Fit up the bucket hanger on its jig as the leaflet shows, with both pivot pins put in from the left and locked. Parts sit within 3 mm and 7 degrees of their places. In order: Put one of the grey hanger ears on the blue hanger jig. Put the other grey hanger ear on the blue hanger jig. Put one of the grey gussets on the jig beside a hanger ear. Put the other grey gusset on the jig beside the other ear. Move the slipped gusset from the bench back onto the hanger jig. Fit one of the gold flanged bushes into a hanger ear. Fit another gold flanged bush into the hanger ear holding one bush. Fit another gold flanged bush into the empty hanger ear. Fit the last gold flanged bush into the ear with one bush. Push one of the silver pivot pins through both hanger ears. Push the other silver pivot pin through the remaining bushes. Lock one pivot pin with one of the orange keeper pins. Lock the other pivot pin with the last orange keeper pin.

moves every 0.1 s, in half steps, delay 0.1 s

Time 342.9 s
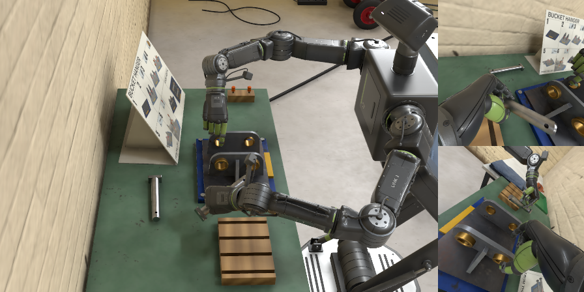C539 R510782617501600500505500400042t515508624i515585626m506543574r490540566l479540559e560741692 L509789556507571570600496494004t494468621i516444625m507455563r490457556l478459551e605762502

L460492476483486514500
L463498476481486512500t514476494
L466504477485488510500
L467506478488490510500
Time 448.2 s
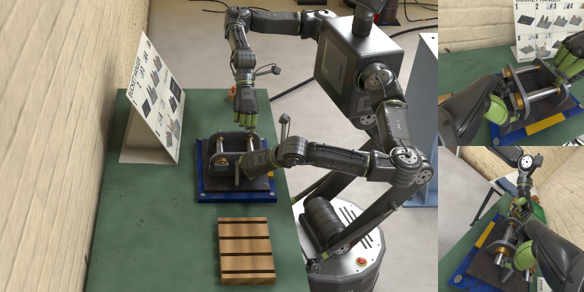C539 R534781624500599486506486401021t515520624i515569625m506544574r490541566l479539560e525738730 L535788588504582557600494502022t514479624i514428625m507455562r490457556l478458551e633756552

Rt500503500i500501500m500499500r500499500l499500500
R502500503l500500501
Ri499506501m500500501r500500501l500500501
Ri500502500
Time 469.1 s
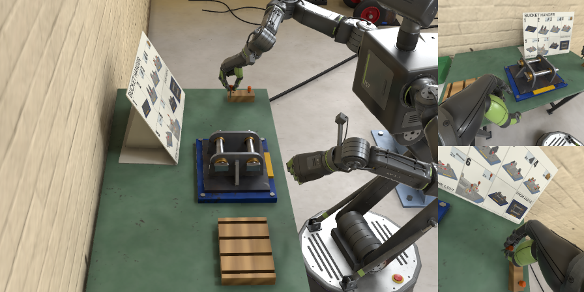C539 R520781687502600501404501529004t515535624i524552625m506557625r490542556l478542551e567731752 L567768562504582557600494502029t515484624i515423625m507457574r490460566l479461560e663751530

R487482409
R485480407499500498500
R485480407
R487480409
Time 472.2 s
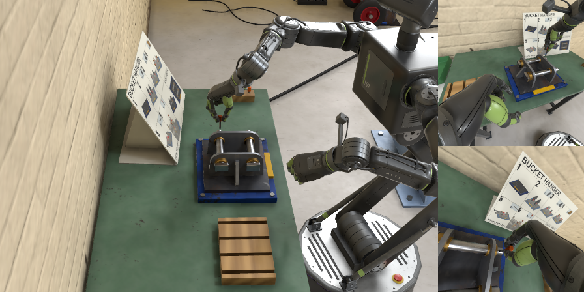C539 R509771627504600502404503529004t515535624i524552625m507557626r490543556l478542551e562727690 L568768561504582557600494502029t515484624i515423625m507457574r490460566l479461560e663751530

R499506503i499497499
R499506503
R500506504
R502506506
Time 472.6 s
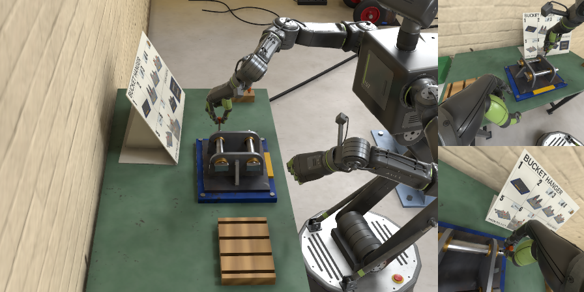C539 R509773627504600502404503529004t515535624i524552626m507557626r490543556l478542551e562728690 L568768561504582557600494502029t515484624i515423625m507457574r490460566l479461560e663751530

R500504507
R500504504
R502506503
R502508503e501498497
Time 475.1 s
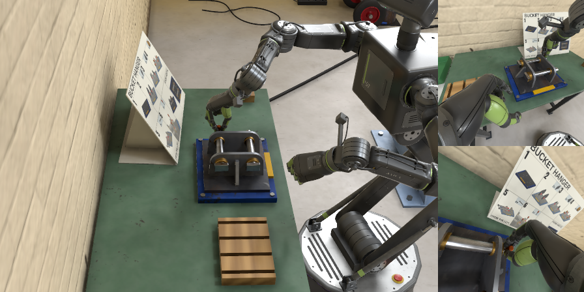C539 R509781627504600502404503529004t515535624i524552626m506557626r490543556l478542551e561732691 L568768561504582557600494502029t515484624i515423625m507457574r490460566l479461560e663751530

hold
R501498502
R501500502
R502504503
R502506503
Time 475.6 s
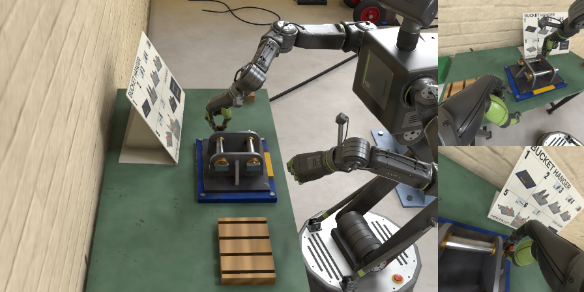C539 R509781627504600502404503529004t515535624i524552625m506557626r490543556l478542551e561732691 L568768561504582557600494502029t515484624i515423625m507457574r490460566l479461560e663751530

R502508503t501511496m500491495
R502498503t501513496i498497499m500490495
hold
Rm499490495
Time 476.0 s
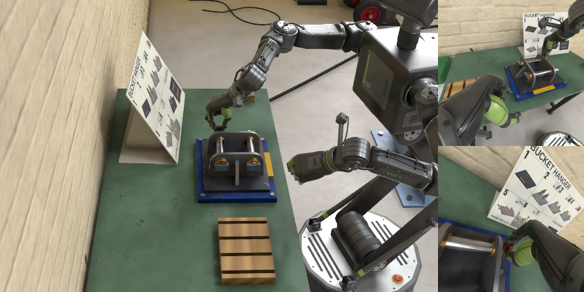C539 R509781627504600502404503529004t516535624i524552626m507556626r490543556l478542551e561732691 L568768561504582557600494502029t515484624i515423625m507457574r490460566l479461560e663751530

hold
R504498502
hold
Rt500510497i500497499m499491496
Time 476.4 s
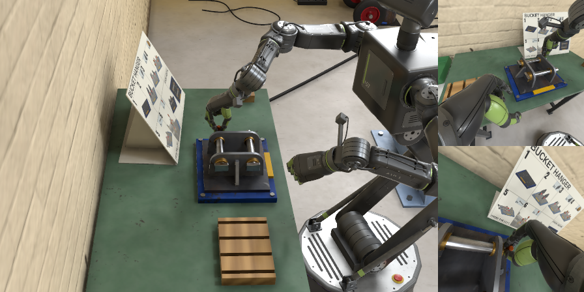C539 R509781627504600502404503529004t516535624i523552626m506556625r490543556l478542551e561732691 L568768561504582557600494502029t515484624i515423625m507457574r490460566l479461560e663751530

Rt500505498i500499499m500496498
Rt500501500i499500500m501500500
Rt500498500i500502500m500502500
Rt500496500i500504500m500504500
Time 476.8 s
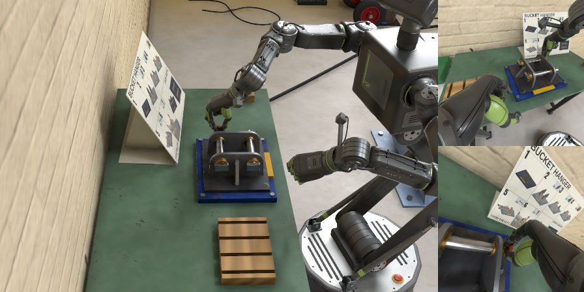C539 R509781627504600502404503529007t515534624i524553626m507558626r490543556l478542551e561732691 L568768561504582557600494502029t515484624i515423625m507457574r490460566l479461560e663751530

Rt500491500i501516501m500509500r500499502l500499501
Rt500491500i499516500m500509500r500498504l501497503
Rt500497500i499509499m500505499r500499503l501498505
Ri500501499r500499506
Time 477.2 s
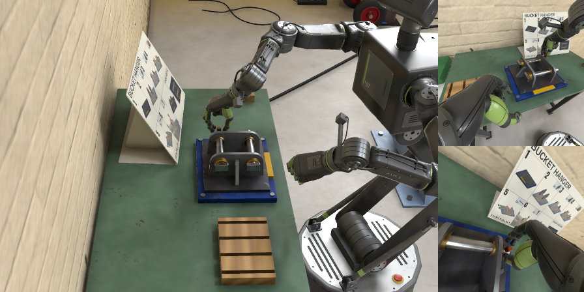C539 R509781627504600502404503529027t515525624i524568626m507567626r490541559l478540553e561732691 L568768561504582557600494502029t515484624i515423625m507457574r490460566l479461560e663751530

Rl500500502
Rr500499505l500500503
Ri500499500r500500502
Rr500500502l500500503
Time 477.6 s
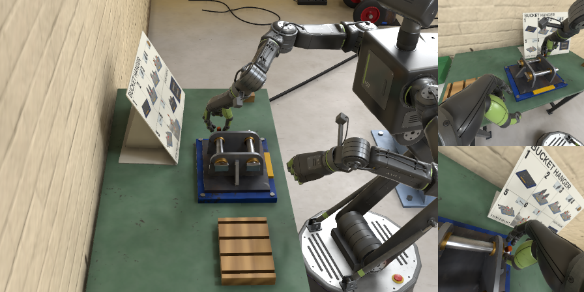C539 R509781627504600502404503529025t515527624i524567625m507567625r490540565l478539557e561732691 L568768561504582557600494502029t515484624i515423625m507457574r490460566l479461560e663751530

hold
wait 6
R501482502t500498500i500502500m500502500
R504466507
R513466532
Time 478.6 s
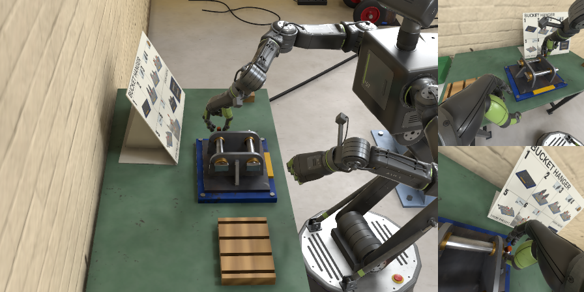C539 R509780627504600502404503529025t515527624i524567625m507567625r490541566l478539559e561731691 L567768561504582557600494502029t515484624i515423625m507457574r490460566l479461560e663751530

R521478562
R527494583
R532508594498500501500e489496597
R534516597
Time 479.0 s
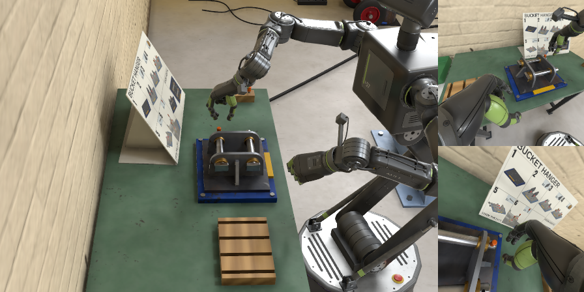C539 R513776638503600502404503529028t515525624i524568625m507569625r490541566l478539559e559729704 L568768561504582558600494502029t515484624i515423625m507457574r490460566l479461560e663751530

R535516594
R535516594
R533516595500500500500
R533516595e522506593
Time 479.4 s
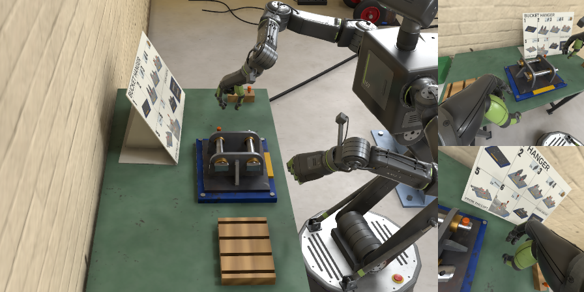C539 R520779659502600501404502529028t515525624i524568625m507569625r490541566l478539559e559730726 L568768562504582557600494502029t515484624i515423625m507457574r490460566l479461560e663751530

R534516597500500500500e529504593
R535516594
R535516594500500500500
R533516595
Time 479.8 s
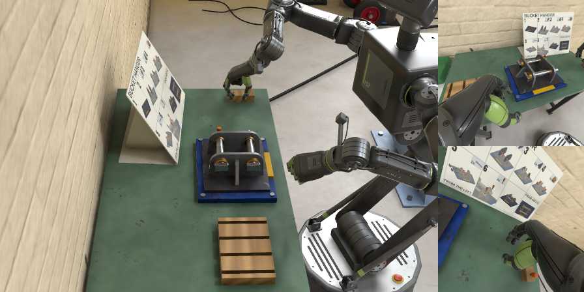C539 R527783679502600500404501529028t515525624i524568625m507569625r490541566l478539559e565732747 L568768562504582557600494502029t515484624i515423625m507457574r490460566l479461560e663751530

R533516595500500500500
R533516595
R533516593
R526512578501500502500
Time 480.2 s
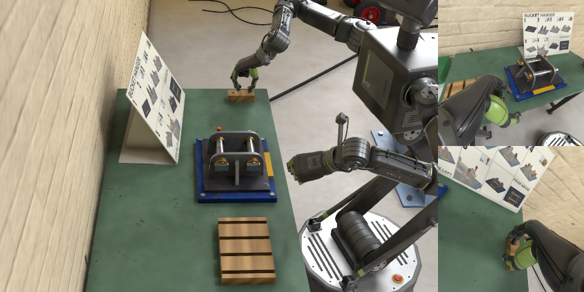C539 R534787700501600500404501529028t515525624i524568625m507569625r490541566l478539559e577736767 L568768562504582557600494502029t515484624i515423625m507457574r490460566l479461560e663751530

R522510560
R512504533
hold
hold
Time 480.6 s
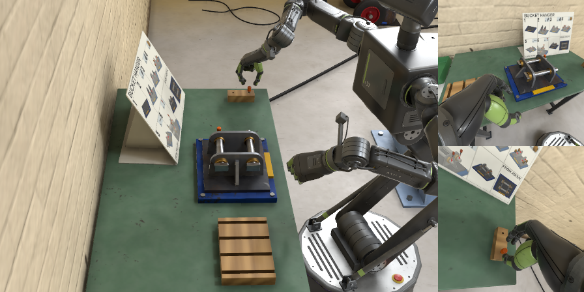C539 R539790713500600500404500529028t515525624i524568625m507569625r490541566l478539559e589739778 L568768562504582557600494502029t515484624i515423625m507457574r490460566l479461560e662751530

R502498499
hold
hold
hold
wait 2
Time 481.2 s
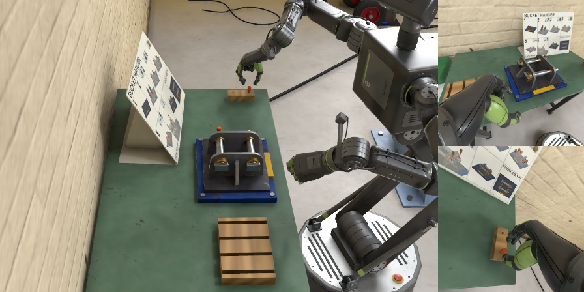C539 R539790713501600500404501529028t515525624i524568625m507569625r490541566l478539559e589739778 L567768562504582557600494502029t515484624i515423625m507457574r490460566l479461560e662751530

R502498499
hold
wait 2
R504508502
R506518501
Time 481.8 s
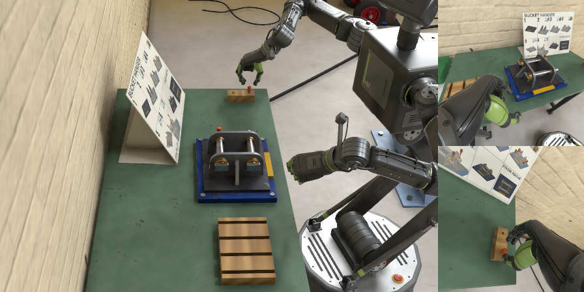C539 R538790712501600500404501529028t515525624i524568625m507569625r490541566l478539559e588739777 L567768562504582557600494502029t515484624i515423625m507457574r490460566l479461560e662751530

R506524501
R506526501e501502502
R503522501
R503514501
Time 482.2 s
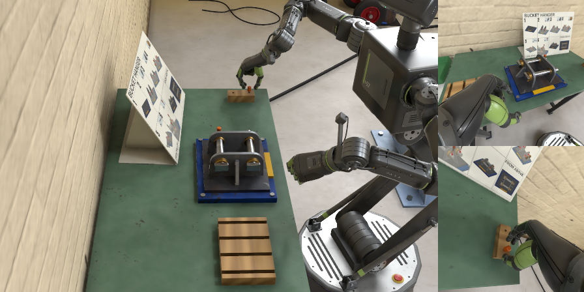C539 R539795713501600500404501529028t515525624i524568625m507569625r490541566l478539559e588740778 L567768562504582557600494502029t515484624i515423625m507457574r490460566l479461560e662751530

hold
R501500502
hold
hold
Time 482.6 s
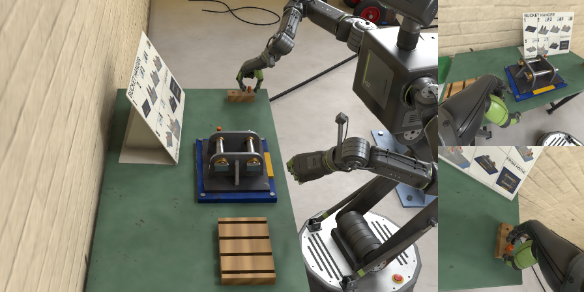C539 R539797713501600500404501529028t515525624i524568625m507569625r490541566l478539559e588741777 L567768562504582557600494502029t515484624i515423625m507457574r490460566l479461560e662751530

Rt500505500i500495500m500496500
hold
Rt500505500i500495500m500496500
Rt500504500i500495500m500496500
Rt500504500i500495500m500496500
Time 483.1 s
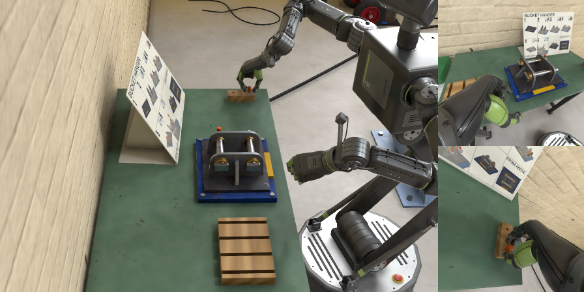C539 R539797713501600500404501529019t515530624i524563625m507565625r490541566l478539559e588741777 L567768562504582557600494502029t515484624i515423625m507457574r490460566l479461560e662751530

Rt500504500i500494500m500496500
Rt499504500i500494500m500496500
Rt499504500i500494500m500496500
Rt500502500i500494500m500498500
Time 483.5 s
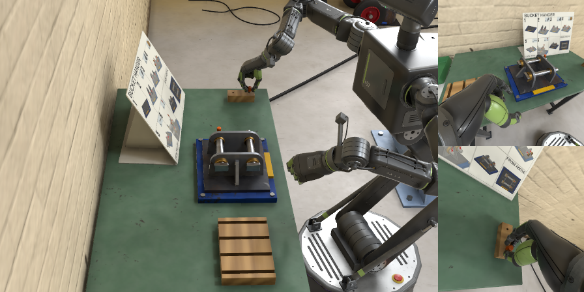C539 R539797713501600500404501529009t515534624i524557626m507560625r490541566l478539559e588741777 L567768562504582557600494502029t515484624i515423625m507457574r490460566l479461560e662751530

Rt501504499i499498499
Rt501510497i498497498m499496498r500500498l501500498
Rt501514495i498496497m499494497r500500497
Rt501510496i499497498m500495497l501501497
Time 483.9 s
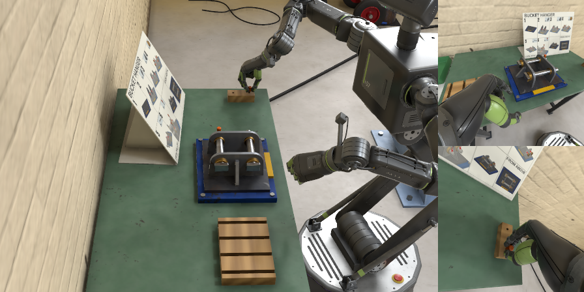C539 R539797713501600500404501529006t515536624i524554625m506559625r490541566l478539559e588741777 L567768562504582557600494502029t515484624i515423625m507457574r490460566l479461560e662751530

Rt501510497i499495499m500493498r500500497
Rt500509497m500493497r500500497l500500498
Rr500500497l500500498
Ri499496498r500500497l500500498
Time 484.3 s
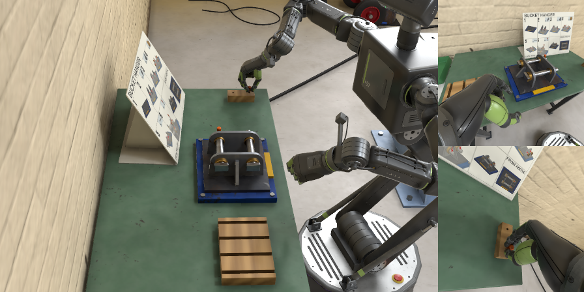C539 R539797713501600500404501529004t515537624i523553625m506559625r490541562l479540556e588741777 L567768562504582557600494502029t515484624i515423625m507457574r490460566l479461560e662751530

R503496501
R503486501r500501497l500501498
R503474501
R503462501
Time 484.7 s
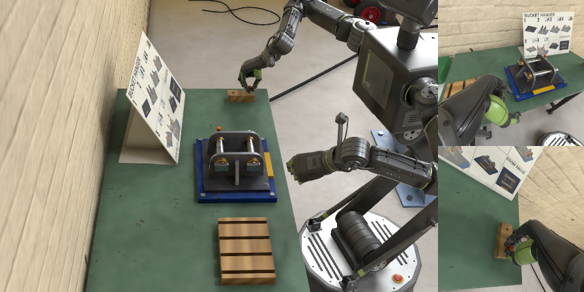C539 R539796712501600500404501529004t515537624i523552625m506559625r490541559l479540553e588740777 L567768562504582557600494502029t515484624i515423625m507457574r490460566l479461560e662751530

R501458502i500497499r499501498l500501498
R500460500
R501470502
R503482501
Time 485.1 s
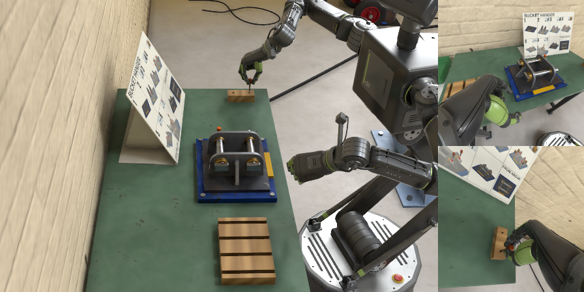C539 R539788713501600500404501529004t515537624i524552625m506559625r490542556l478542551e589738778 L568768562504582557600494502029t515484624i515423625m507457574r490460566l479461560e663751530

hold
hold
R501498502
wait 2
R500492474
